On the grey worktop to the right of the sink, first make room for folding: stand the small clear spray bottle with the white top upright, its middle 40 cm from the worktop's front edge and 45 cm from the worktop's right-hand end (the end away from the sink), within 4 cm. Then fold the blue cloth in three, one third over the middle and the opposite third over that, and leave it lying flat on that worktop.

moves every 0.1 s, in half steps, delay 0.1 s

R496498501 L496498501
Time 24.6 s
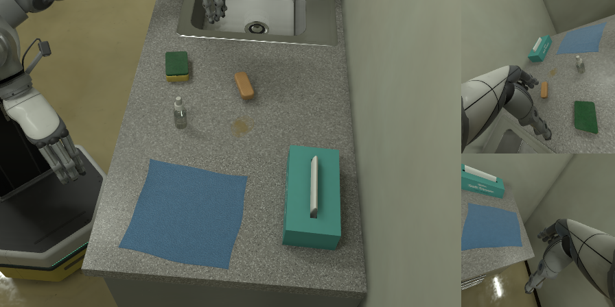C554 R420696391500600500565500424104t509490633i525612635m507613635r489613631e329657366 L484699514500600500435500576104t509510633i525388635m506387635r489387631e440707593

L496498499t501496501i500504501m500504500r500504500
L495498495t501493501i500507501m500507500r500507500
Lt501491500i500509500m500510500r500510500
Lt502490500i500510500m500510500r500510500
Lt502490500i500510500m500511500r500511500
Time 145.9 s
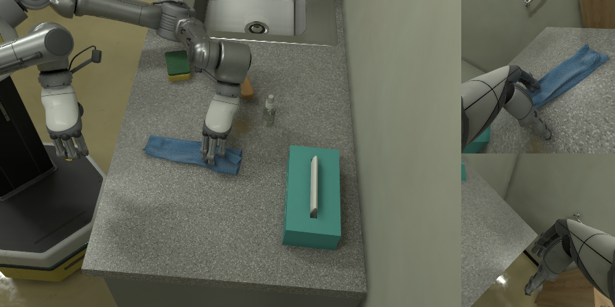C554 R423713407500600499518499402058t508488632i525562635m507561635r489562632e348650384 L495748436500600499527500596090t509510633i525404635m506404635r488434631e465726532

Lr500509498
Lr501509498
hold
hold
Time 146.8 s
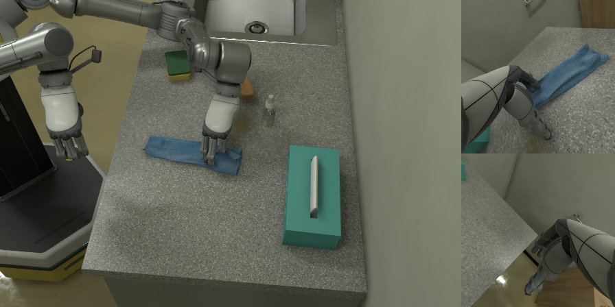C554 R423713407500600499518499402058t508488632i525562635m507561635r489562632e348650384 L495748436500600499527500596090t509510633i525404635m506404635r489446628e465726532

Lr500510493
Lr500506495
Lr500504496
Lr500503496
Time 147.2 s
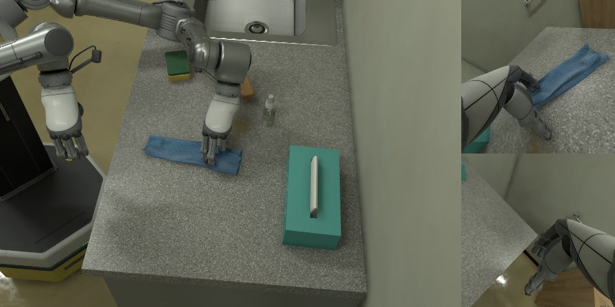C554 R423713407500600499518499402058t508488632i525562635m507561635r489562632e348650384 L495748436500600499527500596090t509510633i525404635m506404635r489460619e465726532

Lr500502497
Lr500501497
Lr500501497
Lr500501497
Lr500501496
Lr500501496
L498498500500500500500r500501496
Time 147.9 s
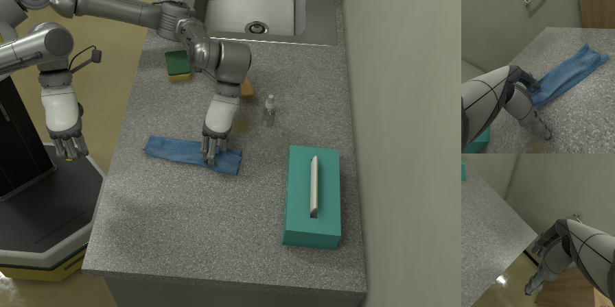C554 R423713407500600499518499402058t508488632i525562635m507561635r489562632e348650384 L495748436500600499527500596090t509510633i525404635m506404635r489463612e465726532

L498490500504500499500r500501496
L498484500508500498500r500501496
L507474503506496499500r500501496
L519470504502492500500r500501496
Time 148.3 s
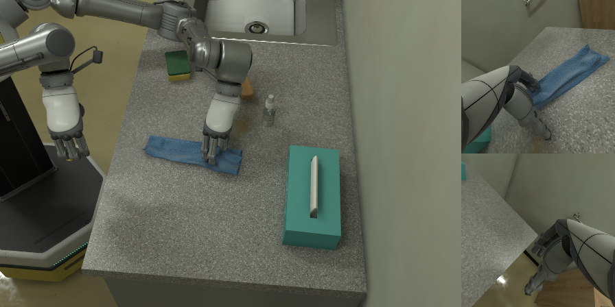C554 R423713407500600499518499402058t508488632i525562635m507561635r489562632e348650384 L495747436500600501527499596090t509510633i525404636m506403636r489465606e465725531

L532480505502490500500r500501496
L536492506502490500500r500500496
L521498504r500500497
L504496501500498498500
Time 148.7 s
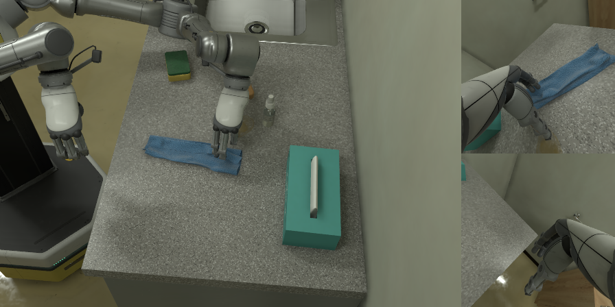C554 R423713407500600499518499402058t508488632i525562635m507561635r489562632e348650384 L502743437500600503520497598090t509510633i525404636m506403636r489466601e467721530

hold
hold
Li500494500m500491500r500495507
Li499502501m500487499r499494508
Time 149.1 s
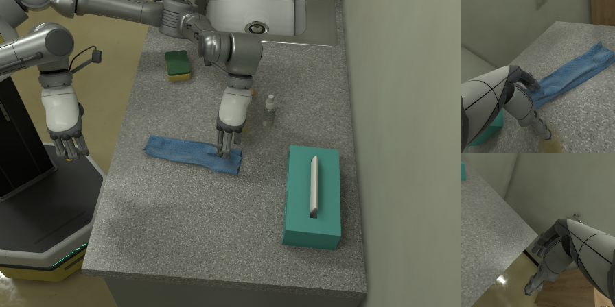C554 R423713407500600499518499402058t508488632i525562635m507561635r489562632e348650384 L503743438500600503519497598091t509510633i525403636m506403636r489465600e467721530

Li499502501m500487499r499493508
Li499502501r500492508
Lr501492507
Li500498500r501492507
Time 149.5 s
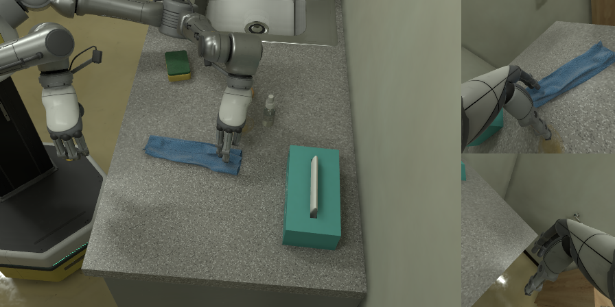C554 R423713407500600499518499402058t508488632i525562635m507561635r489562632e348650384 L503743438500600503519497598098t509510633i524403637m506389635r488457610e467721530

Li500497500r500491506
Lr500491506
Li500497500r500490506
Li500497500r500490505
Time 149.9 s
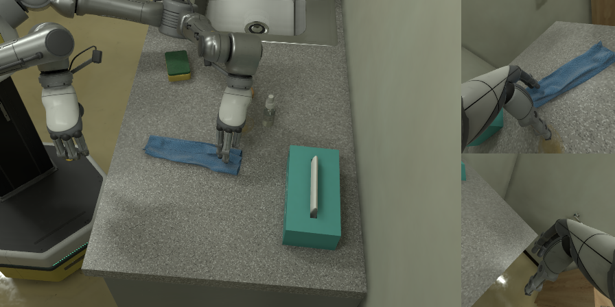C554 R423713407500600499518499402058t508488632i525562635m507561635r489562632e348650384 L503743438500600503519497598100t509510633i524400637m506388635r489444620e467721530

Lr500490505
Li500497500r500489504
Li501497499r500503502
Li501496499r500489503
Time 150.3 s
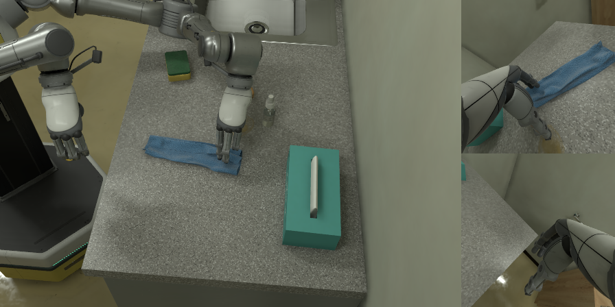C554 R423713407500600499518499402058t508488632i525562635m507561635r489562632e348650384 L503743438500600503519497598102t509510633i524396637m506388635r489432626e467721530

Lr500489503
Li500499500r500488503
Lr500488502
Li500499500r500488501
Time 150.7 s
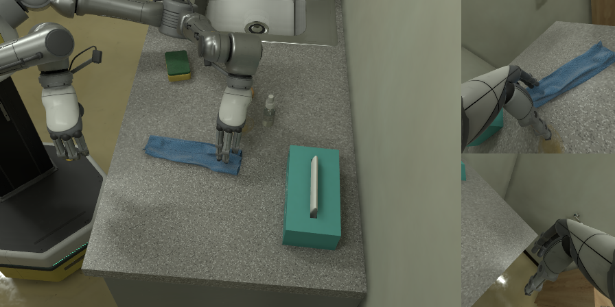C554 R423713407500600499518499402058t508488632i525562635m507561635r489562632e348650384 L503743438500600503519497598104t509510633i525392636m506388635r489421630e467721530

Lr500488501
Li500498500r500488500
Li500498499r500488500
Li500497499r500489499
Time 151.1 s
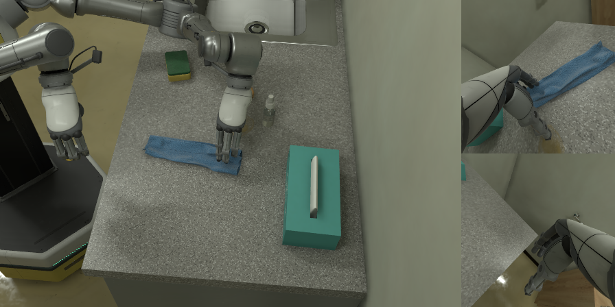C554 R423713407500600499518499402058t508488632i525562635m507561635r489562632e348650384 L503743438500600503519497598104t509510633i525391636m506388635r489406631e467721530

Lr500492500
Li500501500r500494500
Li500501500
L498500500i500501500r500496500
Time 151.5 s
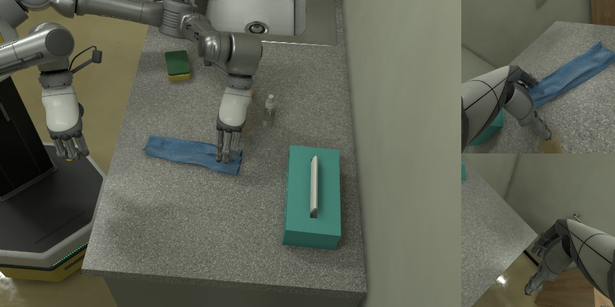C554 R423713407500600499518499402058t508488632i525562635m507561635r489562632e348650384 L503743438500600503519497598104t509510633i525390635m506388635r489393631e467721530

L500512498498498500500i500502501r500496500
L503524495496498501500
L502530498i500501500r500497500
L498528500i500497499
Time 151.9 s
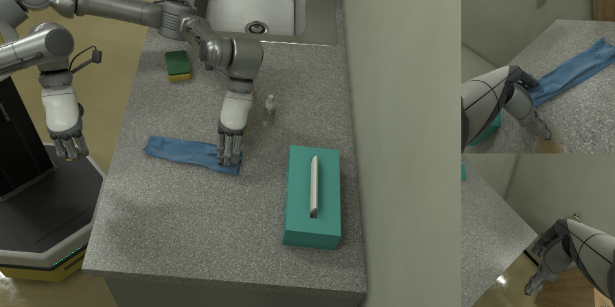C554 R423713407500600499518499402058t508488632i525562635m507561635r489562632e348650384 L504748437500600501519499598104t509510633i525392636m506388635r489388631e466724530

L496520501i500498499
L496518501i500501500
L498514498i500501501
L498512498i500503501
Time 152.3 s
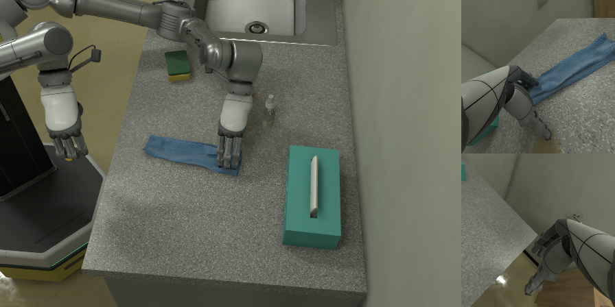C554 R422713407500600499518499402058t508488632i525562635m507561635r489562632e348650384 L504749437500600498518502598104t509510633i525390635m506388634r489387631e465725530

Li500501500
Li500498499
Li500501500m500499501
Li500502501
Li500503501
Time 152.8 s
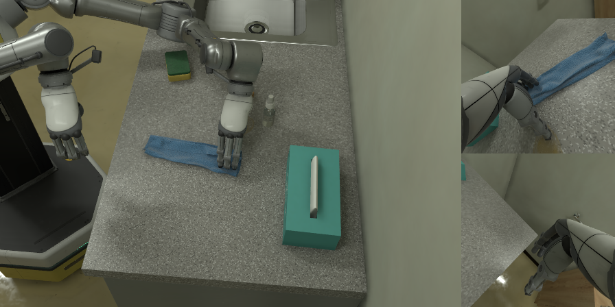C554 R423713407500600499518499402058t508488632i525562635m507561635r489562632e348650384 L504749437500600498518502598104t509510633i525390635m506388634r489387631e465725530

Li500502501
Li500499500r500506501
Lr500513502
Li500497499r500513502
Lr500513501
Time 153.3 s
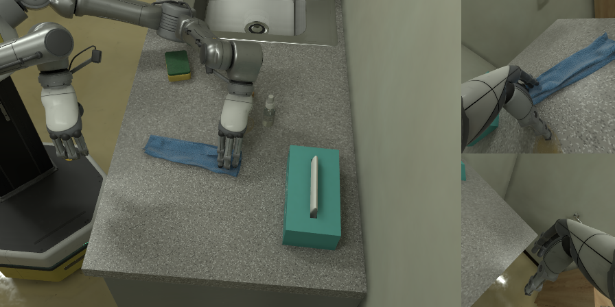C554 R423713407500600499518499402058t508488632i525562635m507561635r489562632e348650384 L504749437500600498518502598104t509510633i525390636m506387634r489397633e465725530

Lr500513500
Lr500513500
Lr500513499
Lr500510499
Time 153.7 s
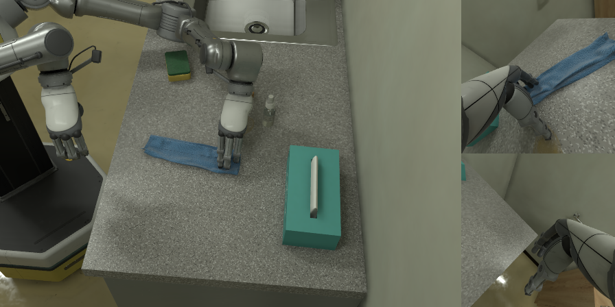C554 R423713407500600499518499402058t508488632i525562635m507561635r489562632e348650384 L504749436500600498518502598104t509510633i525388635m506387634r489412633e465725530

Lr500507498
hold
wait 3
Lr499506502
Lr499509500
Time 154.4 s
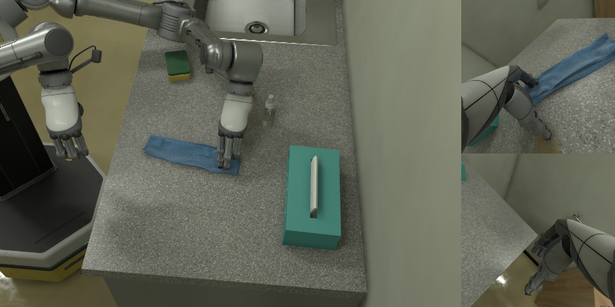C554 R423713407500600499518499402058t508488632i525562635m507561635r489562632e348650384 L504749437500600498518502598104t509510633i525388635m506387634r489420631e465725530

Lr499510499
Lr500511497
Lr500510498
Lr501509498
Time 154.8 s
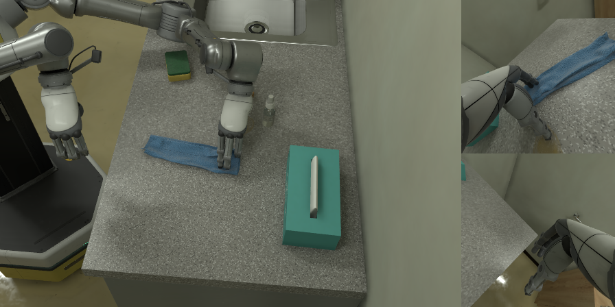C554 R423713407500600499518499402058t508488632i525562635m507561635r489562632e348650384 L504749437500600498518502598104t509510633i525388635m506387634r488434630e465725530

Lr501509498
Lr501509497
Lr500508497
hold
